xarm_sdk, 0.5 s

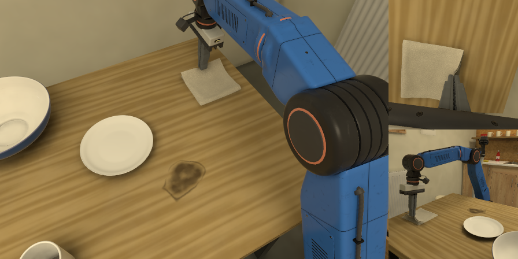R 167 -880 39, 0 -11 -99, 0 -99 11, 2. Camera 520 -246 647, -27 -54 -80, -89 46 -2
arm.set_servo_cartesian([167.2, -879.7, 39.3, 173.7, 0.0, 0.2])
arm.set_gripper_position(15)

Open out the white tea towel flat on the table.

arm.set_servo_cartesian([167.3, -868.5, 64.3, 177.7, 0.0, 0.2])
arm.set_gripper_position(0)
